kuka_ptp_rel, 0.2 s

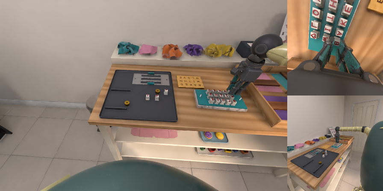R joints 103 50 82 106 99 90 -51, 727 -227 902, 0 0 -100, 96 27 0, 15. Torso joints 506. Camera 124 29 1354, 63 26 -73, 37 -93 0

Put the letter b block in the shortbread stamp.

PTP_REL {A1 -0.23, A2 0.00, A3 -0.20, A4 0.03, A5 -0.23, A6 -0.32, A7 0.00}
GRIP(9.3)
